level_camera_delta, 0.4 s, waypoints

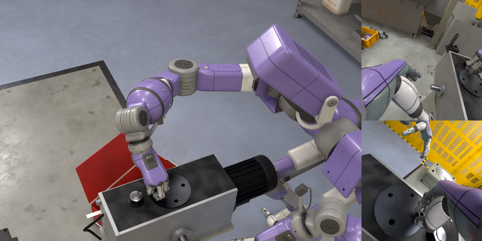R -23 1045 759, -1 100 0, 53 0 -85, 7, tips 16 36 123, 25 58 126, 6 58 125, -10 43 56. L 223 1014 628, -38 67 64, 68 -27 68, 96, tips 15 12 123, 21 -106 124, 4 -106 125, -13 -107 122. Camera 1690, 3 71 70, 100 -4 0

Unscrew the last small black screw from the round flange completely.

R499499498500503499498t500499500i500501500m500501500r500500500 L500500500500500500500
